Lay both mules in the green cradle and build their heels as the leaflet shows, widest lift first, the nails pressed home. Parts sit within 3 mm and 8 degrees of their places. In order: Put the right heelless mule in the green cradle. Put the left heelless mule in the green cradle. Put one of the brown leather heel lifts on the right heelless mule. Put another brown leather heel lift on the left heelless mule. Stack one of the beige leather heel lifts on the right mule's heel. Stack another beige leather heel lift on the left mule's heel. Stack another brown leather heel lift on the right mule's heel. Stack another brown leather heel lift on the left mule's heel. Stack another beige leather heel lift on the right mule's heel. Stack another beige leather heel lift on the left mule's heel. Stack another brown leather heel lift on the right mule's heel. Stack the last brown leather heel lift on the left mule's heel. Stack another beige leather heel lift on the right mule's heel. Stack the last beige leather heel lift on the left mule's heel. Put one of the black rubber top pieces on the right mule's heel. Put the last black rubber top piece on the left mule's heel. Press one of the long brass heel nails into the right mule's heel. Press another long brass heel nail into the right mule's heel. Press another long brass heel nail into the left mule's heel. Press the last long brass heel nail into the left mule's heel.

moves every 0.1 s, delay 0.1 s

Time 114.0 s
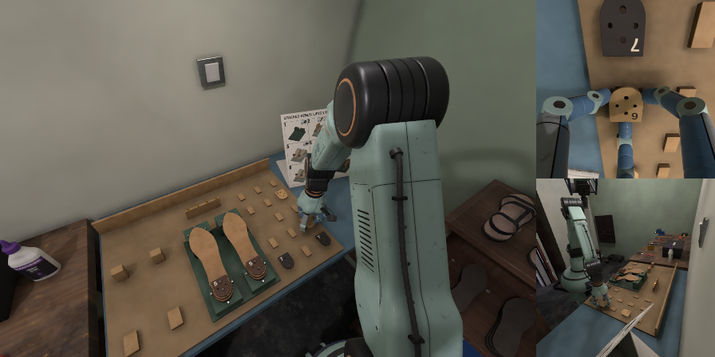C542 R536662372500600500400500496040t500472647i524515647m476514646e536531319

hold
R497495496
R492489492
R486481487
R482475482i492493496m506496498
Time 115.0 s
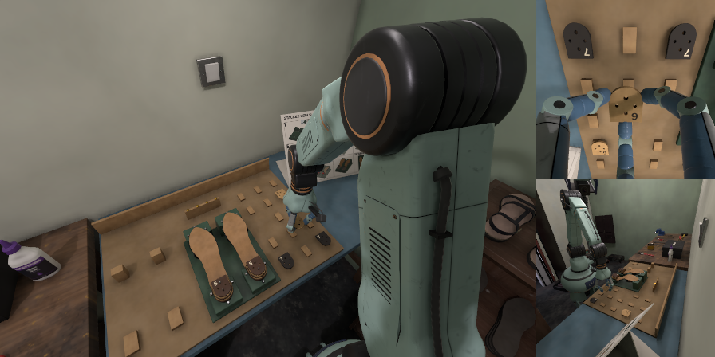C542 R522645358501600501400501496040t500472647i525515646m476514646e533519299

R465490467499500500500
R464496466
R464499466
R465500467
R468501469499500500500
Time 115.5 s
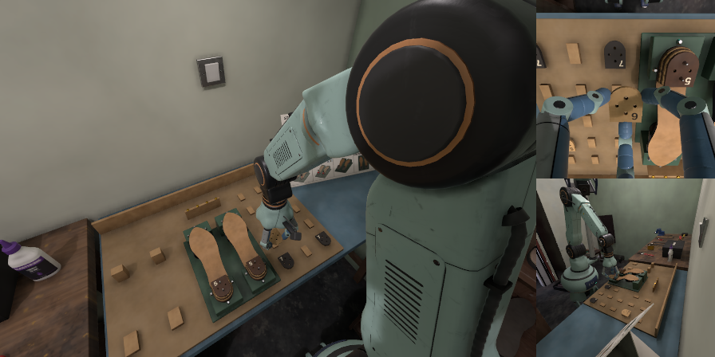C542 R502639338501600500400501496040t500472647i525515646m476514646e530514285

R474501474
R481500482
R490500491
hold
hold
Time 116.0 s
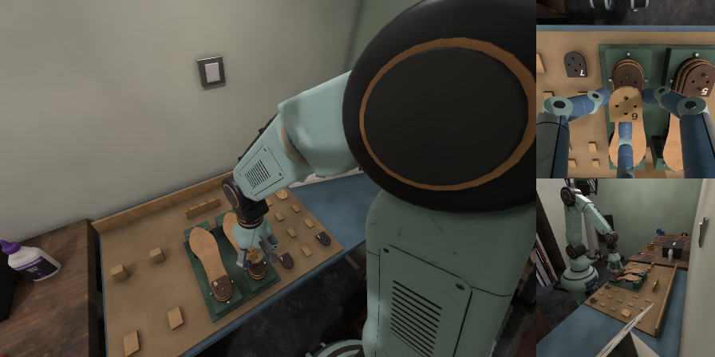C542 R491639328501600500400501496040t500472647i525515646m476514646e529514283

hold
R499500500
Ri493493497m507497498
hold
hold
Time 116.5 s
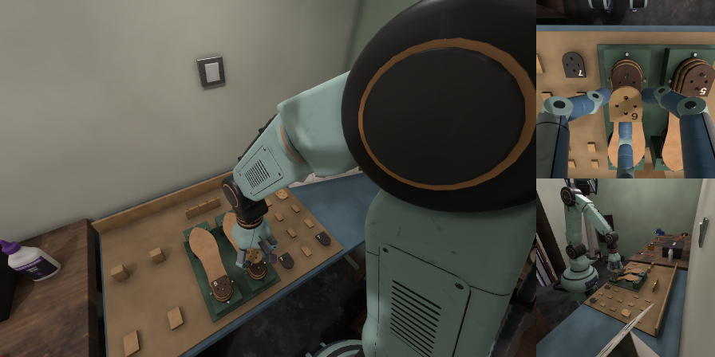C542 R491639328501600499400501496040t500472647i525514646m476514646e529514283

R503506496500499500500
R505512492500498500500
R504514492
R503512494
R502508497
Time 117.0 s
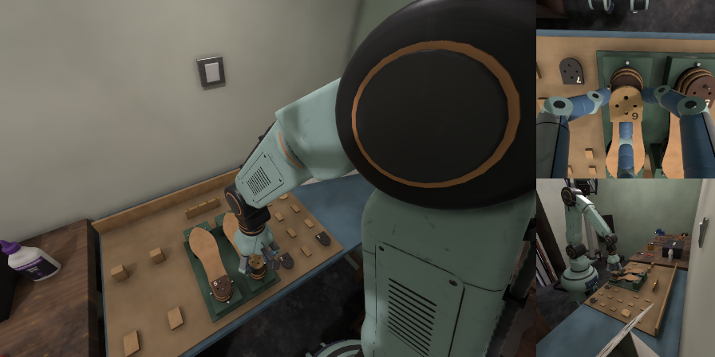C542 R493644325501600500400501494040t500472647i525514646m476514646e527514284

R500505500
R499503501
R499503501
R500503500
R500502500
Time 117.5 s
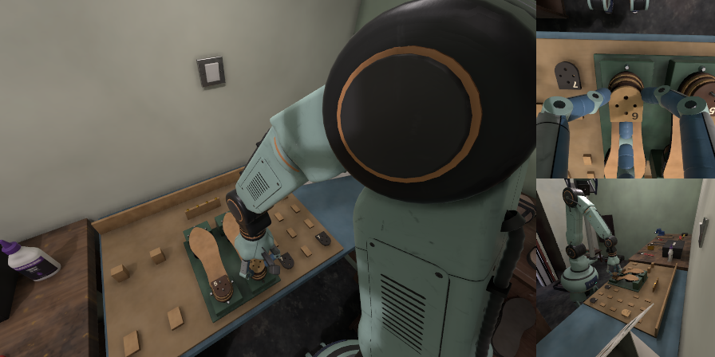C542 R493647325501600499400501494040t500472647i525514646m476514646e526515286

R500501500
hold
Ri492494497m506496498
hold
Rt500506498i494496498m504497499
Rt500502499i498499499m502499499
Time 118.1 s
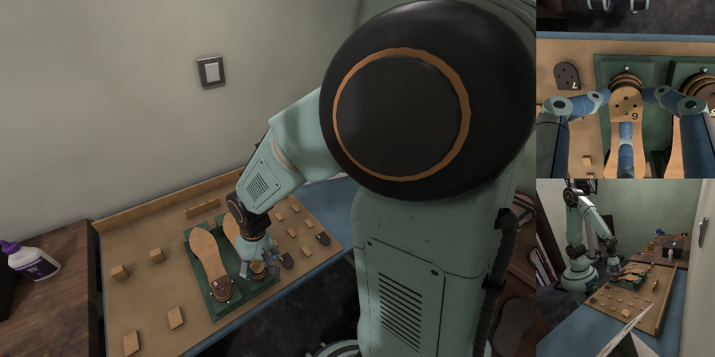C542 R493647325501600499400501494041t500472647i525514646m476514646e526515286

Rt500499500i501500500m499501500
Rt500497500i503501500m498502500
Rt500495500i504502500m496503500
Rt500493500i506503500m495503500
Rt500495500i503502500m496502500
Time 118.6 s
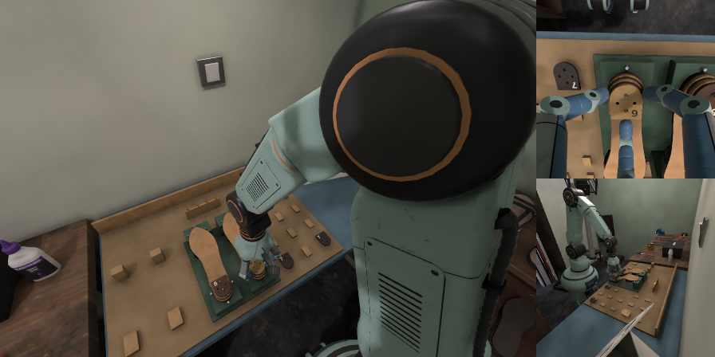C542 R493647325501600499400501494051t500467647i529517646m472517646e526515286

Rt500498500
R500499501
R501493504
R503487511
R507488525
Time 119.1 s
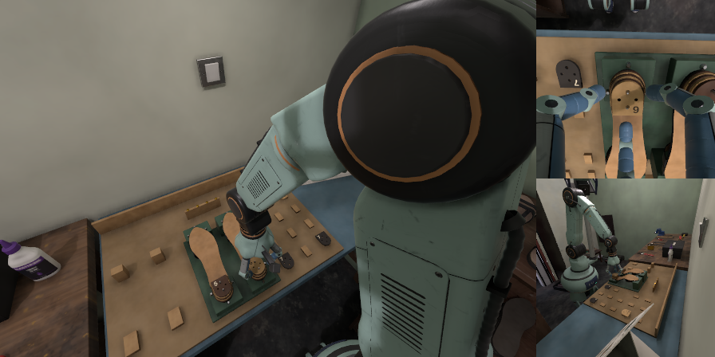C542 R493644327501600500400501494055t500464647i531518646m470518646e527514285

R510493538
R512496547
R513498550
R513498551
R513498551501501500500
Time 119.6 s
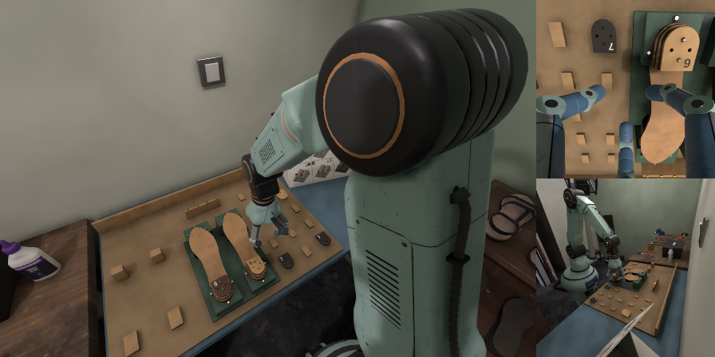C542 R499642351501600499400501494055t500464647i531518646m470518646e526519296

R513498552
R513499551
R513501551
R513505550
R513511549501501501500
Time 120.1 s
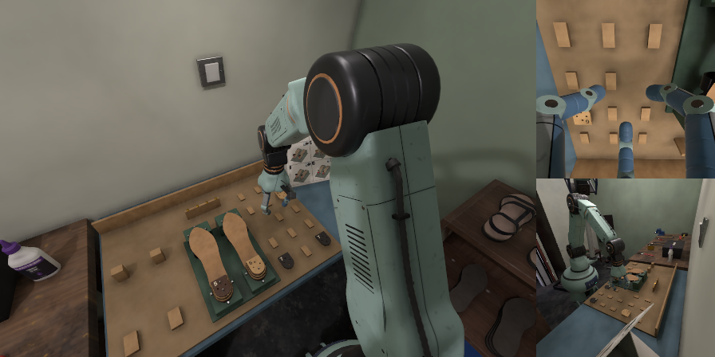C542 R506642379501600499400501495055t500464647i531518646m470518646e526528313

R512517548
R511522545
R510523540
R508520532
R506516523
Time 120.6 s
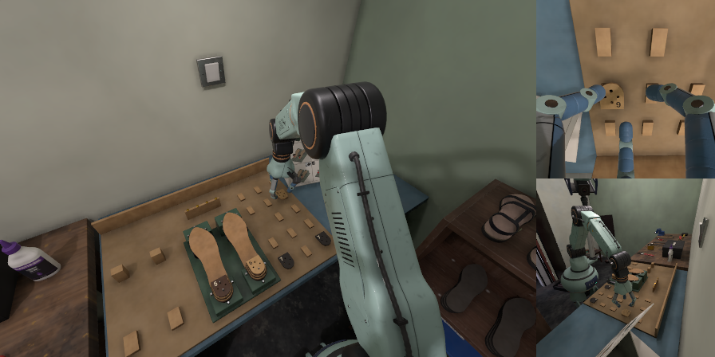C542 R512652402500600499400500496055t500464647i531518646m470518646e526544330

R503509512
hold
hold
hold
hold
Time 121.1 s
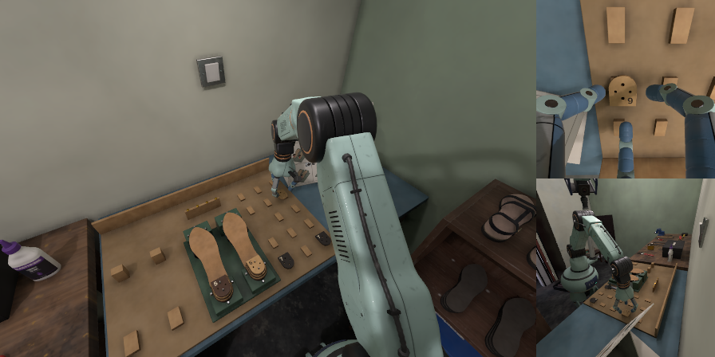C542 R513654405500600500400500496055t500464647i531518646m470518646e527547332

hold
R502508500501501500500
R504517501
R504518501500501500500
R501515500
R500509499
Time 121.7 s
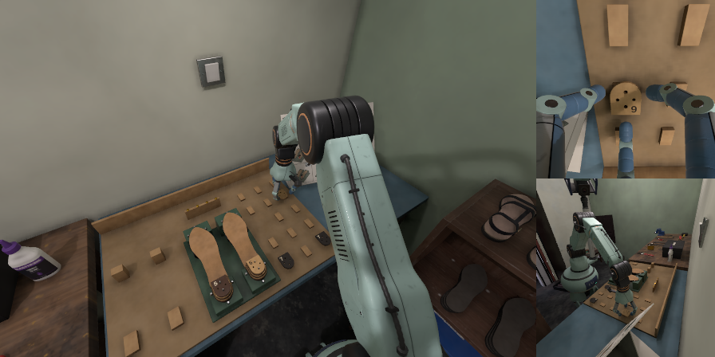C542 R514660405500600500400500497055t500464647i531518646m470518646e527550334

hold
hold
Rt500506499i495497500m504497500
Ri491495500m508495500
Rt500505500i496498500m503498500
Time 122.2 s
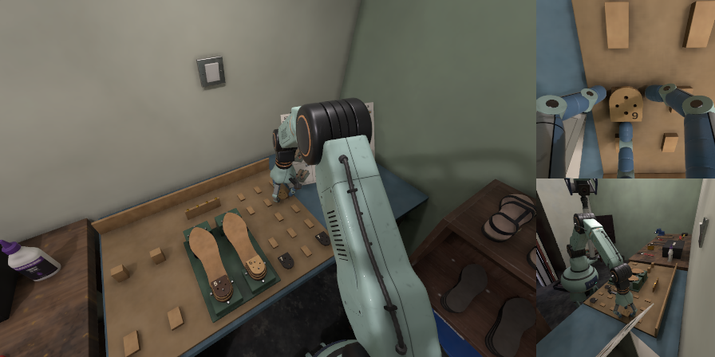C542 R514662405500600500400500497047t500469646i527516646m473516646e527550335

Rt500504500i496498500m504498500
Rt500500501i499499500m501499500
Rt500503499i494496498m506496498
Rt500506498i490494497m509494497
Rm509495497
Ri492496497
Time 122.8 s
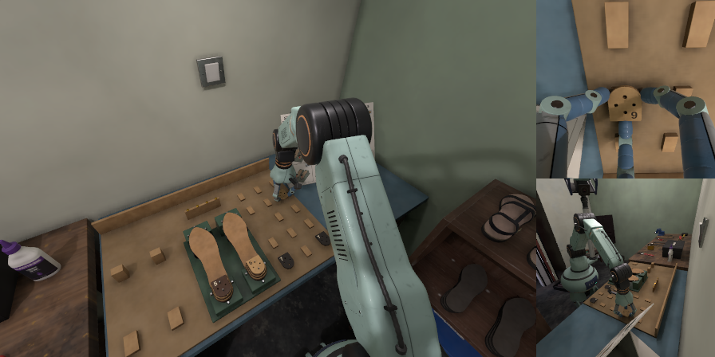C542 R514662405500600500400500497041t500470647i524514646m476514646e527550335

hold
Ri492495497m507497498
Rt500506498
hold
hold
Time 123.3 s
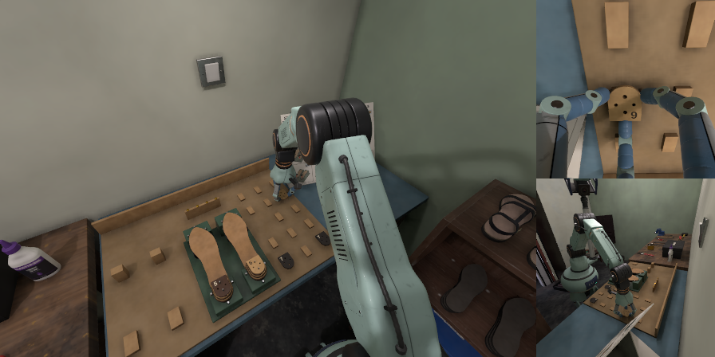C542 R514662405500600500400500497041t500471646i524514646m476514646e527550335

R497494496
R494488490
R491479481
R488472474
R484467469
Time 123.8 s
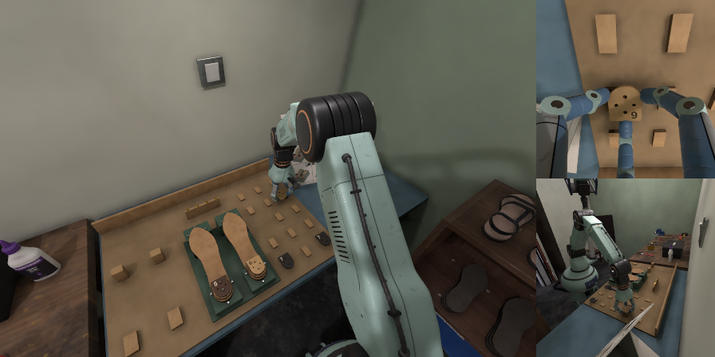C542 R511655399500600501400500497041t500471646i524514646m476514646e526541327

R482468466
R480472462
R479478458
R478486455
R477493454
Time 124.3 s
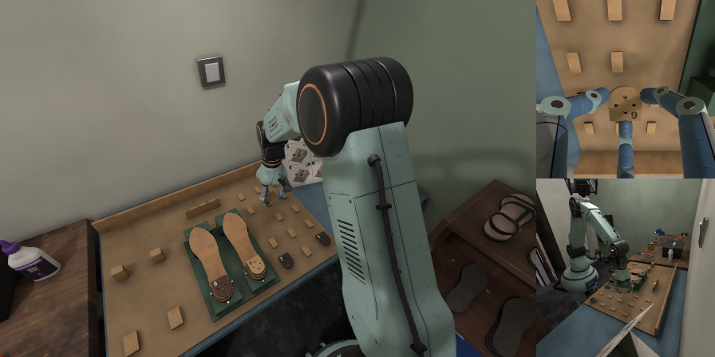C542 R502641381500600501400500497041t500471646i524514646m476514646e524529313

R476497454i493494497
R476499453
R477500453
R477500453499500500500
R476500452
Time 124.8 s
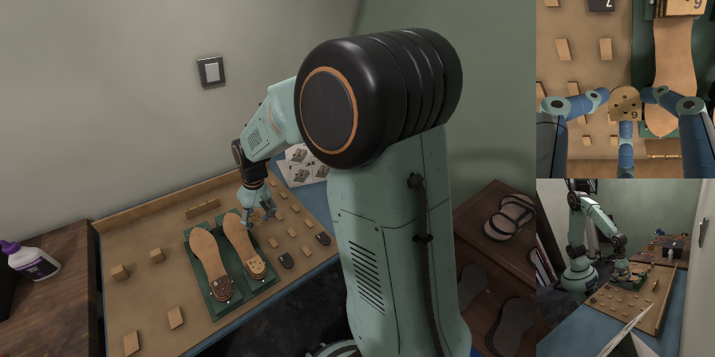C542 R488640353500600501400500497041t500471646i524513646m476514646e522519295

R476500453499500500500
R476500453
R476500453
R477500456
R478500458
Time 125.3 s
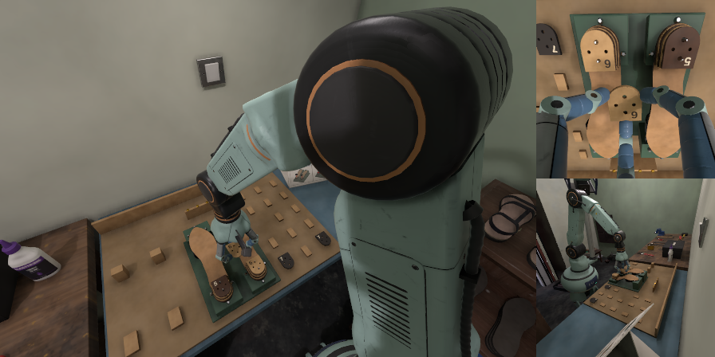C542 R476640327500600501400500497041t500471646i524513646m476514646e522516285

R482500465
R487500475
R493500487i492496497m506495497
R498500496
hold
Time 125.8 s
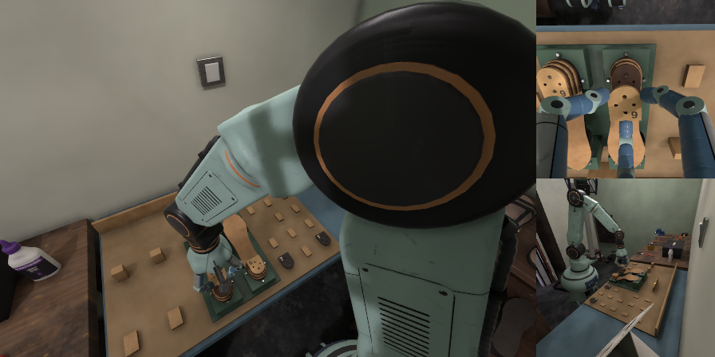C542 R469640314500600501400500497041t500471646i524513646m476514646e521515282

hold
hold
Ri493494497m507497498
hold
hold
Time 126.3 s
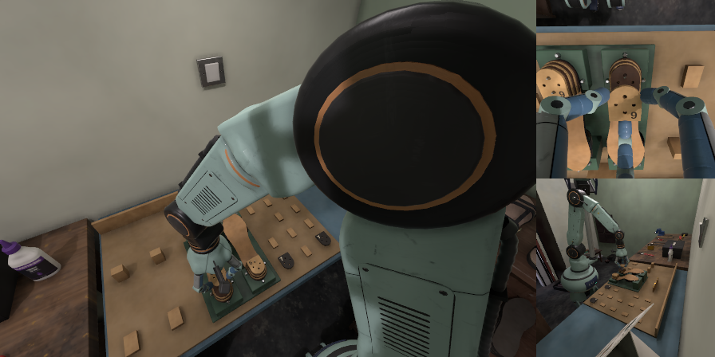C542 R469640313500600500400500497041t500470646i524513646m476513646e521515282

R502506496
R504511493
R504512493500499500500
R503511495
R502508498
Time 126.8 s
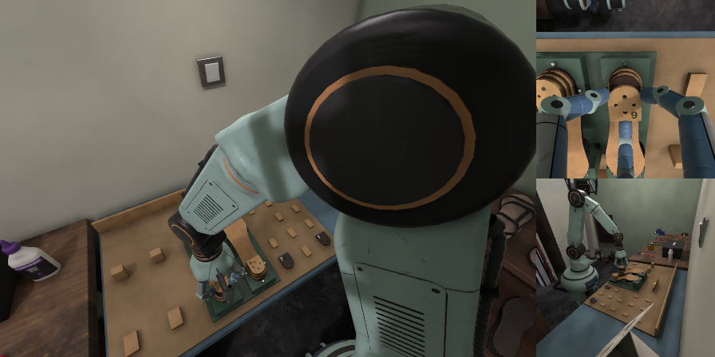C542 R470645311500600500400500496041t500470646i524513646m476514646e519516283

R500505500
R499504500
R499504501
R500503501
R500502500
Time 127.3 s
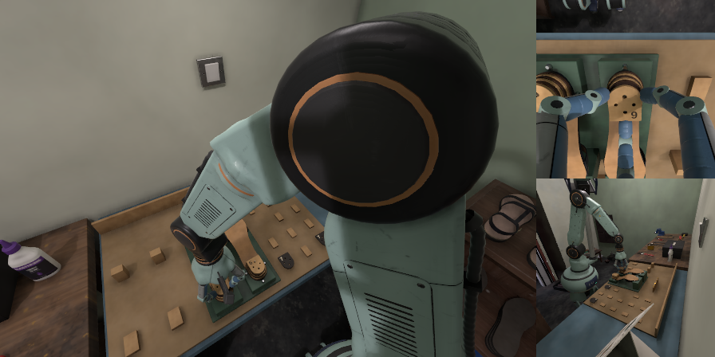C542 R470647311500600500400500496041t500470646i524513646m476514646e518517284

hold
R500501500
hold
hold
Rt500505498i495496498m504497499
Rt500502499i498499499m501499499
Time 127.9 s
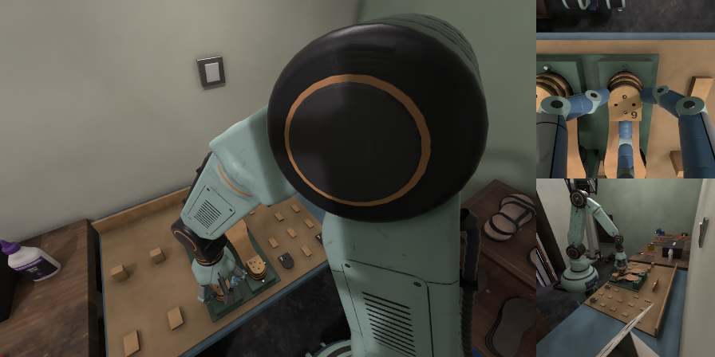C542 R470647311500600500400500496041t500470646i524513646m476514646e517517284

Rt500499500i501501500m499501500
Rt500497500i503502500m497502500
Rt500495500i504502500m496502500
Rt500495500i505503500m495503500
Rt500497500
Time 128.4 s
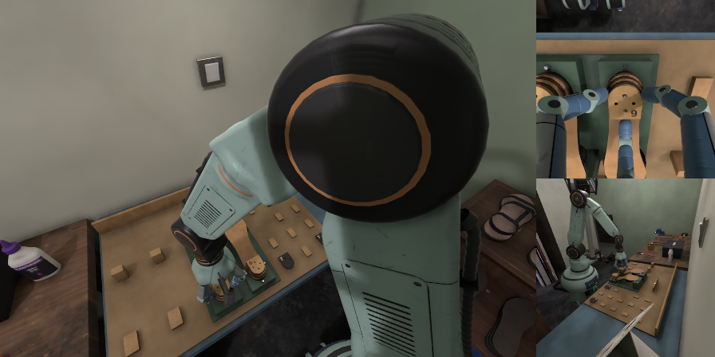C542 R470647311500600500400500496047t500467646i527515647m473515646e517517284

hold
R501499500
R504493502
R509487505
R522488511
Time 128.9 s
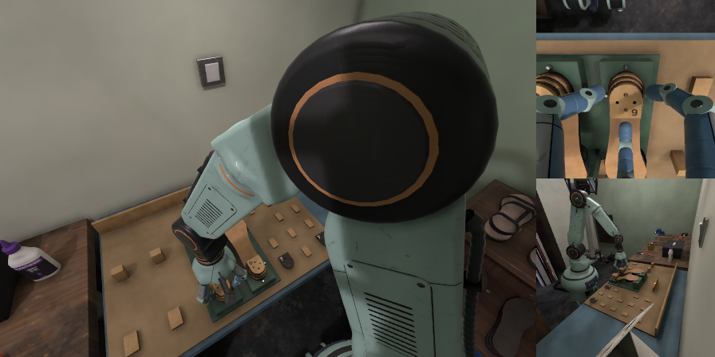C542 R471645312500600500400500496055t500464646i531517647m470518646e520516283

R534492517
R541495522
R545497524
R546497524
R546497524
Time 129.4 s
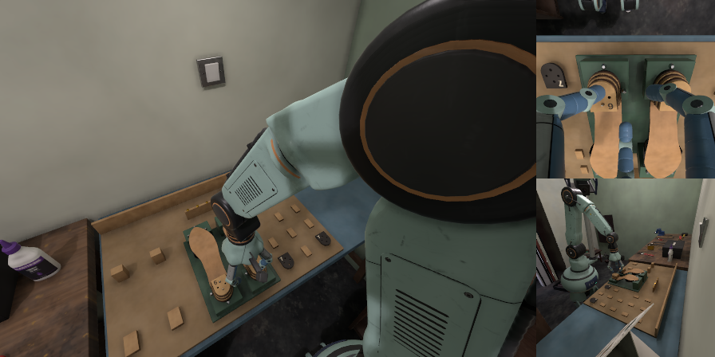C542 R491642322499600500400499496055t500464646i531517647m470518646e530513281

R546497524
R545501523
R536515519
R524529513
R512531507
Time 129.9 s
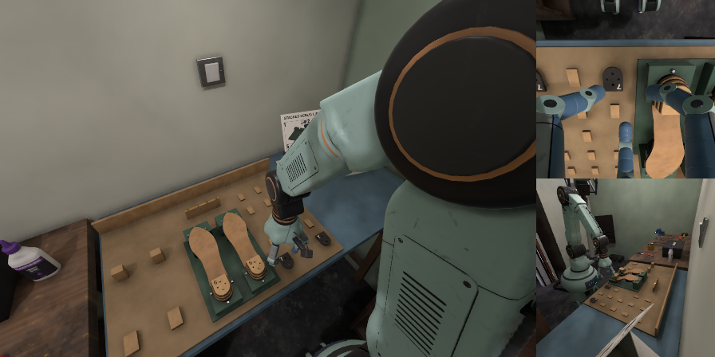C542 R513645334499600500400499496055t500464646i531517647m470518646e532514287

R504525502
R501515500
hold
hold
hold
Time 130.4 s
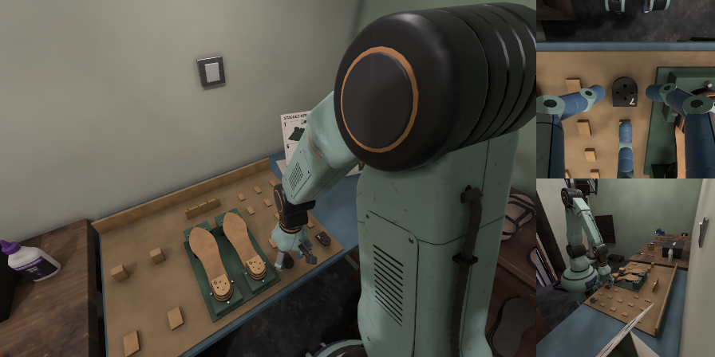C542 R515654335500600500400500496055t500464646i531517647m470518646e530517293

R500509501t500502500i497499499m502499500
R501518502500499500500t500506499i492496498m507496499
R500519502t500501500i497499500m502499500
R500514501i502501501m499501501
R500508499i504502501
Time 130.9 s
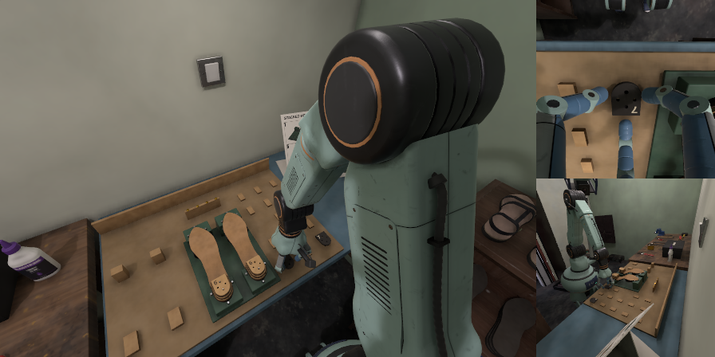C542 R515661335500600500400500495048t500467646i527516646m472516646e527520300

hold
hold
hold
Rt500504500i496498500m505497499
hold
Rt500504500i496498500m505497500
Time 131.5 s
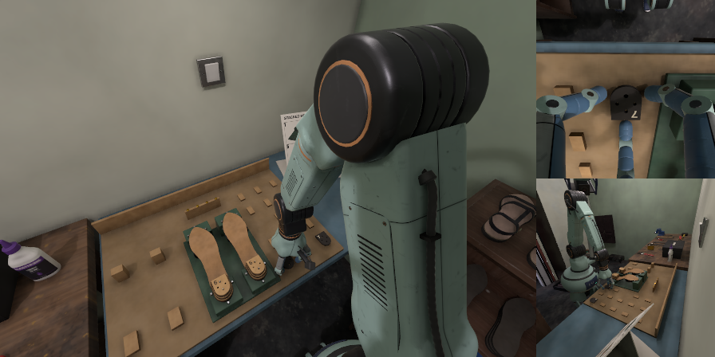C542 R515662335500600500400500495046t500469646i527516647m474515646e527521300

Rt500504500i496498500m504498500
Rt500504500i496498500m504498500
Rt500504500i496498500m503498500
Rt500502500i497498499m503498499
Rt500505498i493496497m507495497
Rt500507497i490494496m510494496
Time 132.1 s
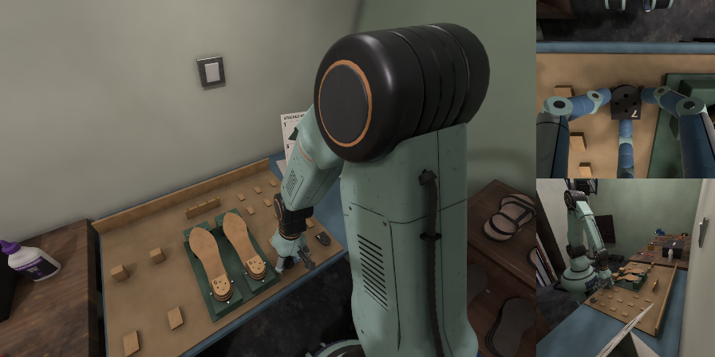C542 R515662335500600500400500495039t500472647i524514647m477513647e527520300

hold
hold
hold
R499497500
R498490500
R495480498
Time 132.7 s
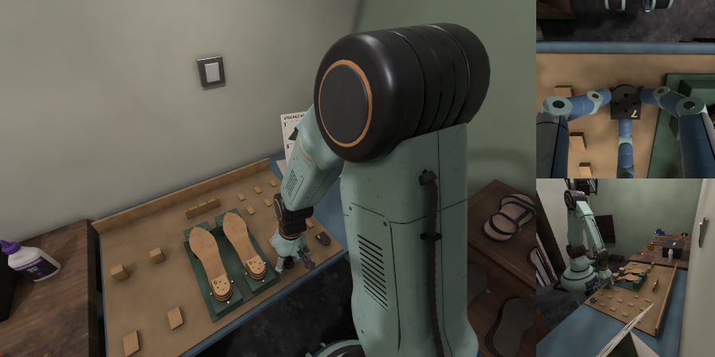C542 R515661335500600500400500495038t500472646i524514646m478513646e528520298

R491470497
R484464496
R476462494
R468468490
R462479489i492494497m508496497
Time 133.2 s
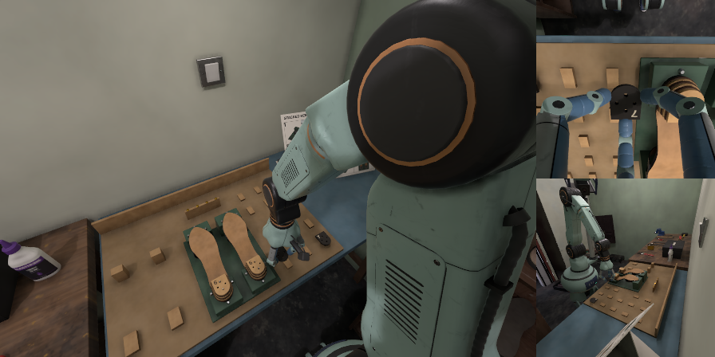C542 R506643333500600501400500495038t500472646i524514646m478513646e532513283

R462489489
R470497491
R481500495
R492501498
hold
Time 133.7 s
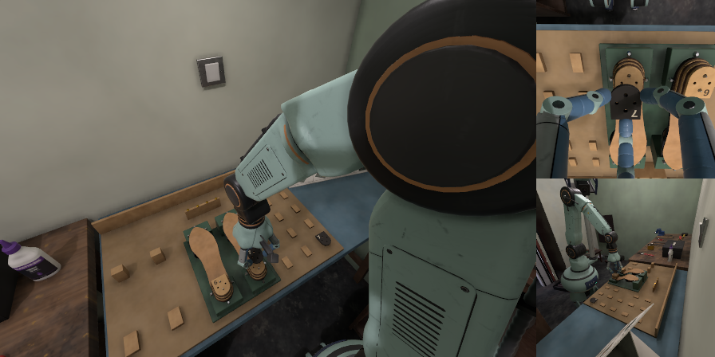C542 R491639328500600500400500495038t500472646i524514646m478513646e529513282

R500500500
hold
hold
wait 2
R503505496
R505511493
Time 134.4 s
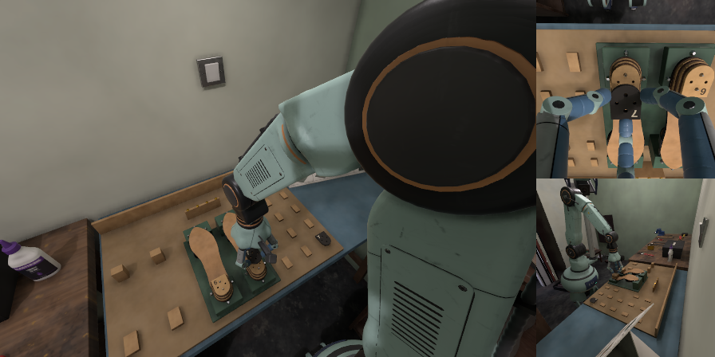C542 R491639328500600500400500495038t500472646i524514646m478513646e529513282

R504512493
R503511495
R502508498
R500505500
R499503501
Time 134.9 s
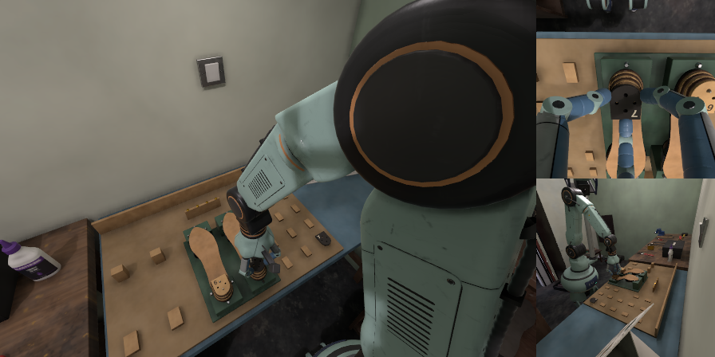C542 R493645325500600500400500495038t500472646i524514646m478513646e527514284

R499503501
R500503500
hold
hold
hold
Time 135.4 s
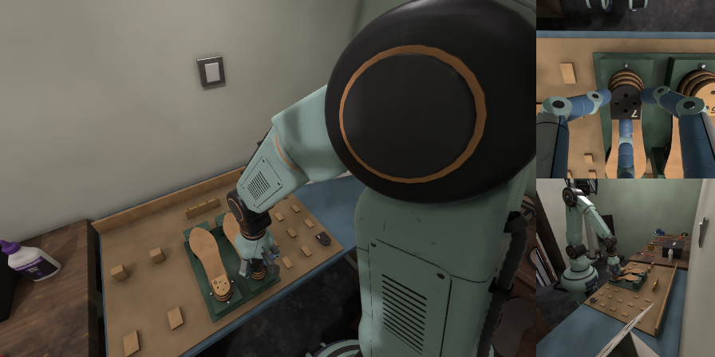C542 R492646325500600500400500495038t500472646i524514646m478513646e527515285

Rt500503499i496497499m504498499
Rt500499500i499500500m501500500
Rt500498500i502501500m498501500
Rt500496500i504502500m496502500
Rt500494500i505503500m493504500
Rt500496500
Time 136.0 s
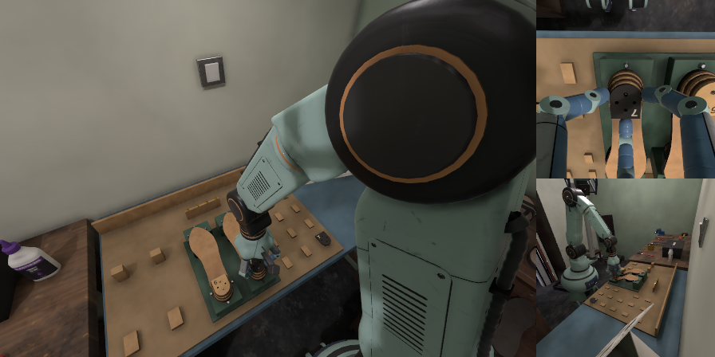C542 R492646325500600500400500495045t500469646i527515647m475515647e527515285

Rm496502500
hold
R503497502
R508491504
R518489509
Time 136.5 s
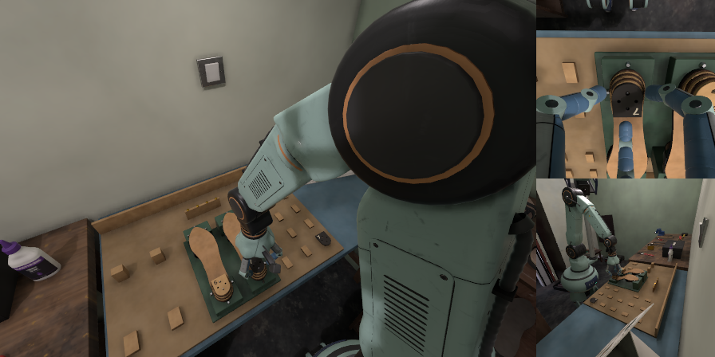C542 R494644326500600500400500495053t500466646i530517647m470517647e528514284

R531492517
R540495522
R545496524
R546498525500501499500
R547501526
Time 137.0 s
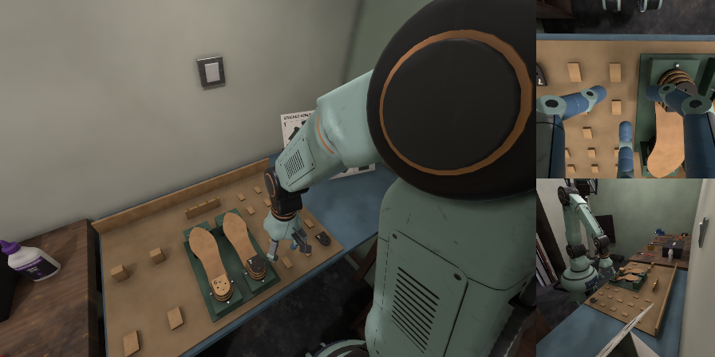C542 R515641338499600500400499496053t500466646i530517647m470517647e534513284

R546506525
R546512524
R544518524
R540522522
R536523519501501499500
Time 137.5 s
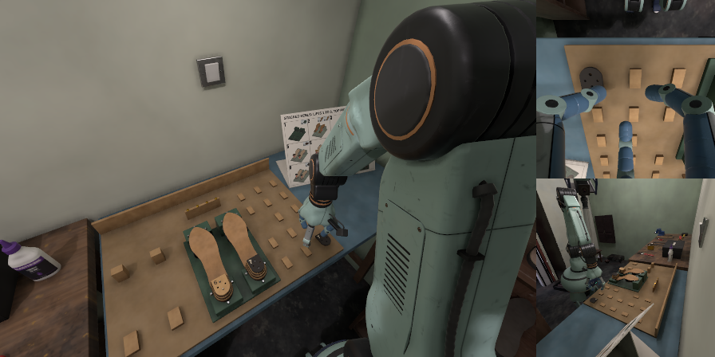C542 R536647350500600499400500496053t500466646i530517647m470517647e537516294

R527519514
R516512509
R507505504
hold
hold
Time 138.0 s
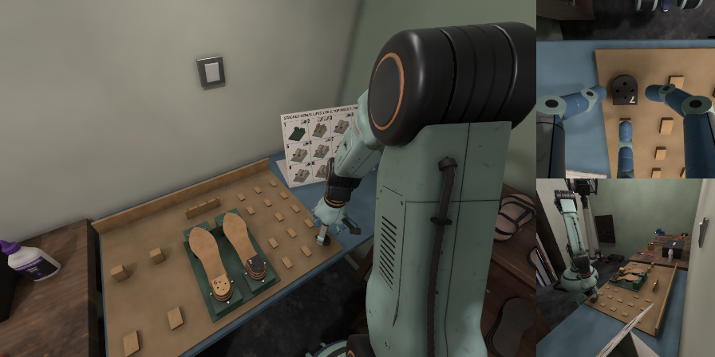C542 R547654355500600500400500497053t500466646i530517647m470517647e541521305

hold
R501509499500499500500
R502518499
R501520500
R500515500
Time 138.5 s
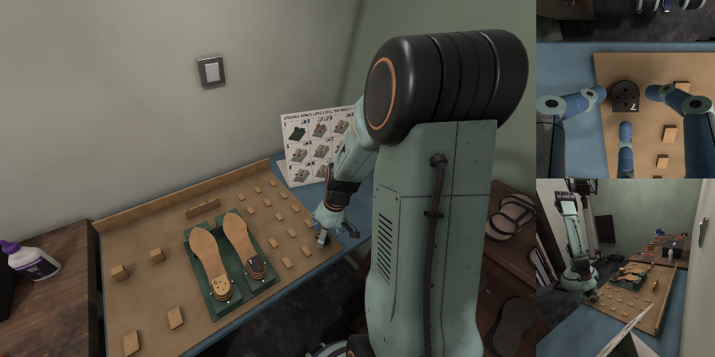C542 R547659355500600500400500496053t500466646i530517647m470517647e541523308

R500508499
hold
hold
hold
Rt500504500i495497500m504497500
hold
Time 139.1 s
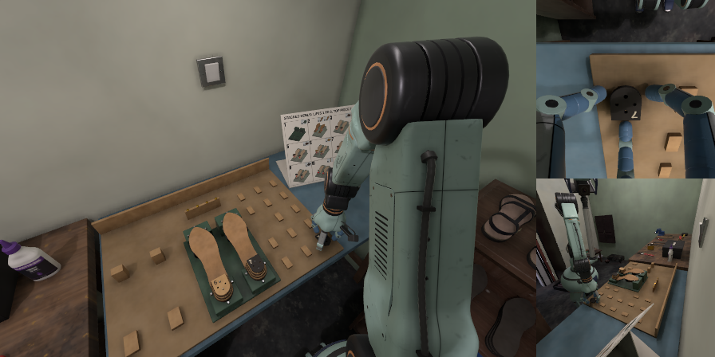C542 R547662355500600500400500496052t500467646i530517647m471517647e541525311

Rt500504500i495497500m504498500
Rt500504500i495497500m505498500
Rt500504500i496498500m505498500
Rt500504501
Rt500502499i496498498m503498498
Rt500505498i491495496m507496497
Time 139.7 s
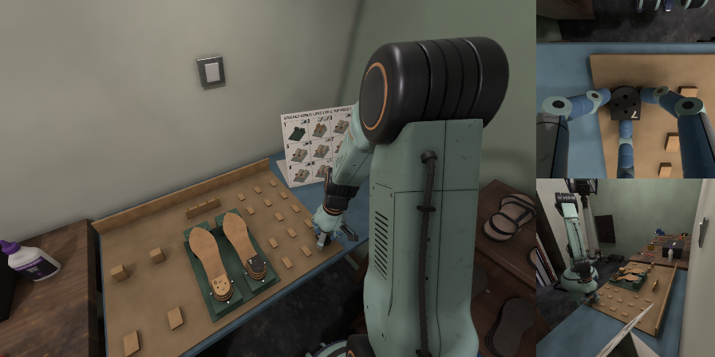C542 R547662355500600500400500496040t500472647i524514647m476514647e541524311

R498498499t500507497i489493495m510494496
R493492497i490494496
R486484493
R479476489
R473471486m508496497
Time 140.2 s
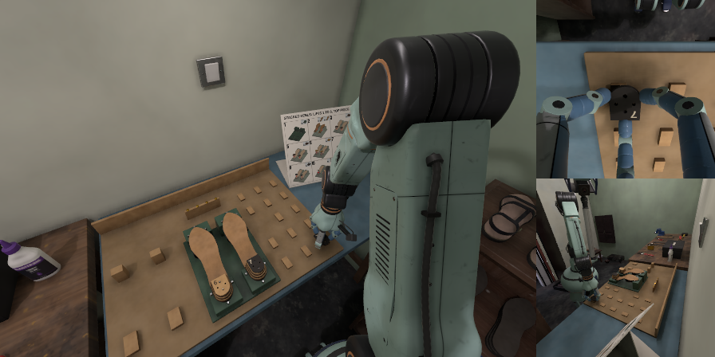C542 R543657353500600500400500496038t500472646i523513646m477513646e538520303

R468468484
R464469482
R461474480
R458481478
R456489477
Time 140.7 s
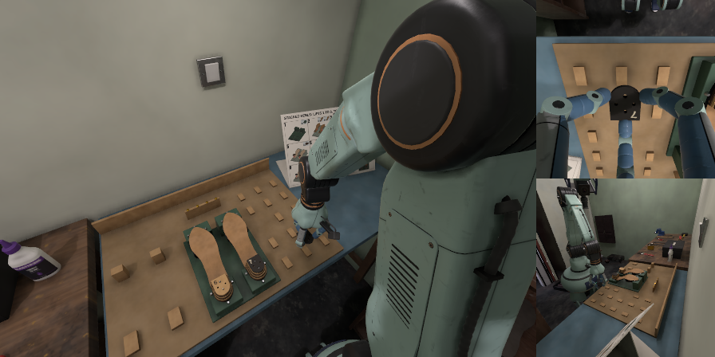C542 R524641343501600501400501496038t500472646i523513646m477513646e535513285

R454495477
R454499477i491493496
R453500476
R453500476
R453500476
